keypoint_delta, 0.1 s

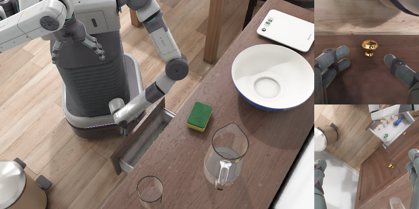R -280 794 698, 0 100 0, 99 0 16, 126, tips 0 -75 146, 12 74 147, -12 74 147. L -194 1596 868, 22 98 1, 58 -14 80, 55, tips 0 37 145, 12 -36 146, -12 -36 147. Camera 1734, -3 84 54, 100 4 0

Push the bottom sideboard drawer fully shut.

R500500501500500499500499499 L505500495505498505500500498t500501500i500500500m500499500
